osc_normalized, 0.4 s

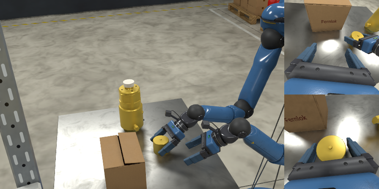R 698 -19 33, 81 10 -57, 12 -99 0, 94. L 611 152 104, 76 -30 -57, -36 -93 0, 94. Camera 944 1151 916, -14 -88 -46, -98 19 -6

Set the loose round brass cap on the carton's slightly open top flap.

[0.032, 0.001, -0.024, 0.000, 0.000, 0.000, -0.28, 0.000, 0.000, 0.000, 0.000, 0.000, 0.000, -1.00]
